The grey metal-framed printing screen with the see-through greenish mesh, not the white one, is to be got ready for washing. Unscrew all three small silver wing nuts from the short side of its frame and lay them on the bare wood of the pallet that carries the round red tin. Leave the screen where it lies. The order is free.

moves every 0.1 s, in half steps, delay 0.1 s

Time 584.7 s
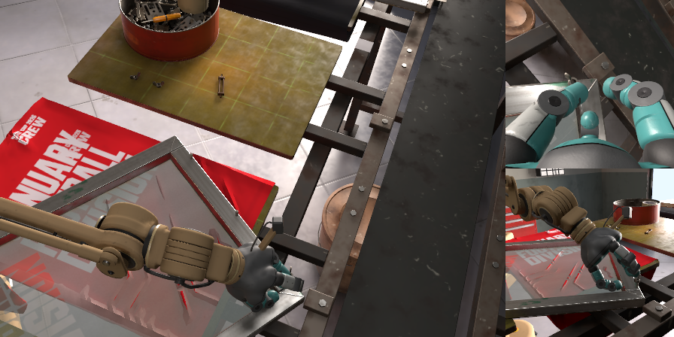C554 R524731357574566511511504401030t500486620i524514620m470517617e379683378

Rt500495501
Rt500489501
Rt500489501
Rt500489500
Rt500489498
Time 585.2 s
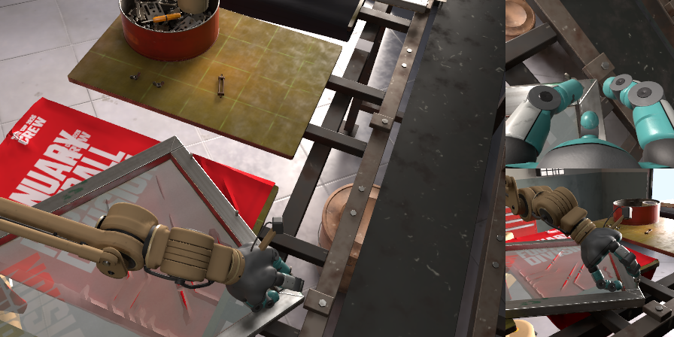C554 R524731357575566511511504401036t500477621i524514620m470517617e379683378

Rt500488498
Rt500487499
hold
hold
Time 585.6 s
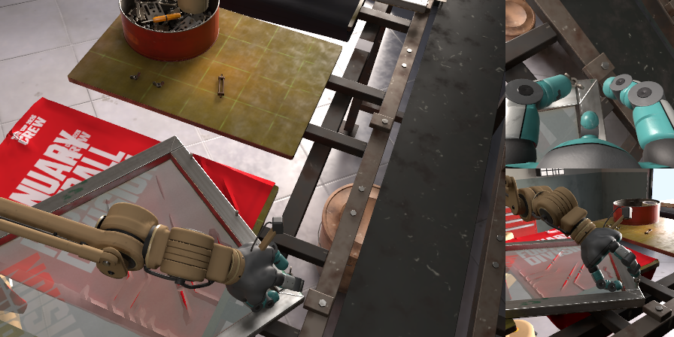C554 R524731357575566511511504401045t500463619i524514620m470517617e379683378

hold
hold
Rt500509500m506497501
Rt500512500m507496501
Rt500511500
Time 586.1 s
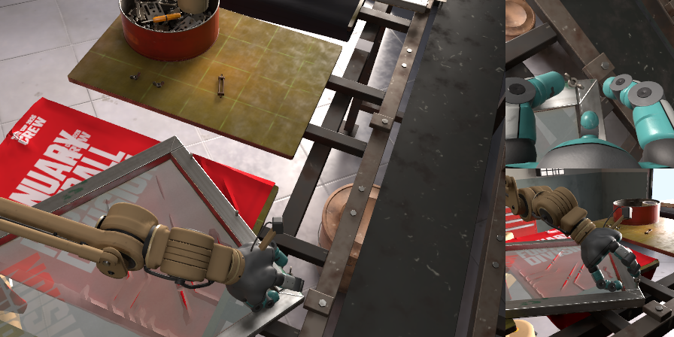C554 R524731357575566511511504401046t500461620i524514620m470517617e379683378

Rm504498502
Rm501499502
hold
hold
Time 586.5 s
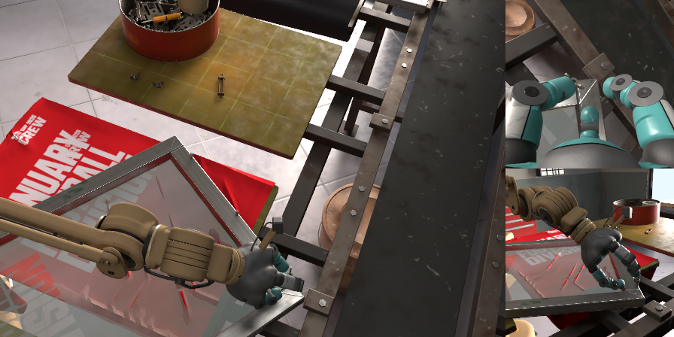C554 R524731357575566511511504401035t500472620i524514620m476514620e379683378

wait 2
R501494504493510496500
R504488510483520492500
R505486515479526491500
R505488515479526493500
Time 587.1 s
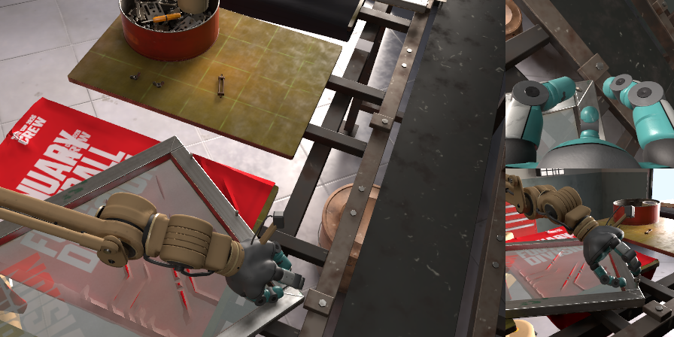C554 R525730359578563496500495400035t500472620i524514620m476514620e378678382

R504490513477526495500
R504492513476526496500
R506494514476526496500
R507496513476528499500
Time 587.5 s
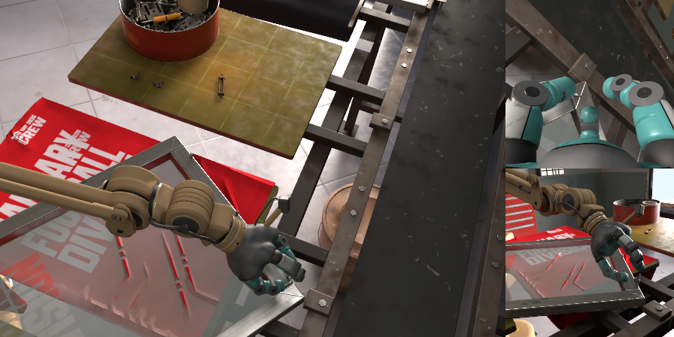C554 R526728361577558472481479404035t500472620i524514620m476514620e378677389

R506498511476528502500
R506498511475528503500
R506500511476530505500
R504502510477528506500
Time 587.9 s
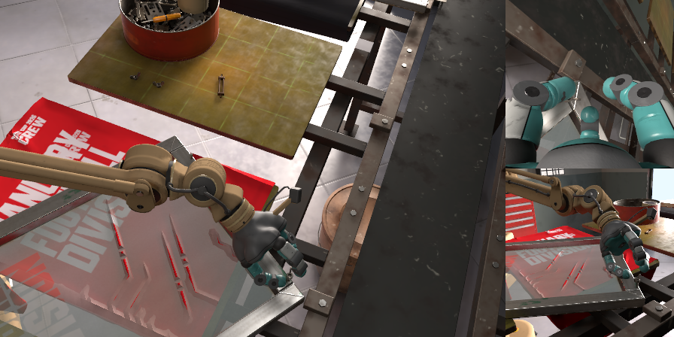C554 R527728363569553451466465413035t500472620i524514620m476514620e381683393

R502502507485518505500
hold
hold
R499498501499500499500
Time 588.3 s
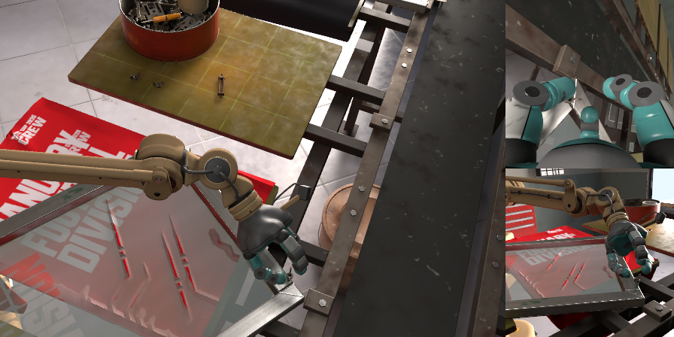C554 R527728363562551440458457420035t500472620i524514620m476514620e385695397

hold
hold
R500514497
R500528497
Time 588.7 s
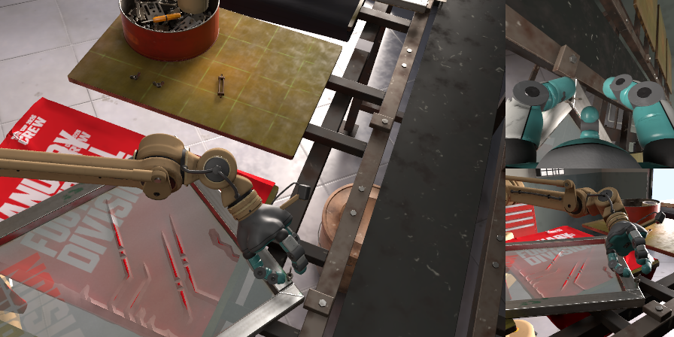C554 R527729364562550440458456420035t500472620i524514620m476514620e385695398

R501530499
R500522500
R500514500
R499508499
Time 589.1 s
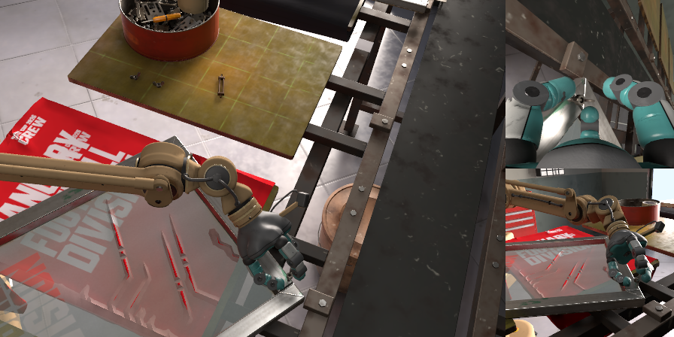C554 R528735363562550440458456420035t500472620i524514620m476514620e385697397

hold
hold
hold
R500500500
R500502500
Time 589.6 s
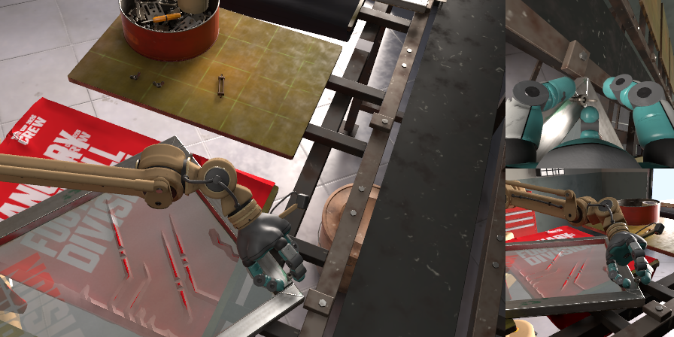C554 R528735363562550440458456420035t500472620i524514620m476514620e385697397

hold
R499500501
hold
hold
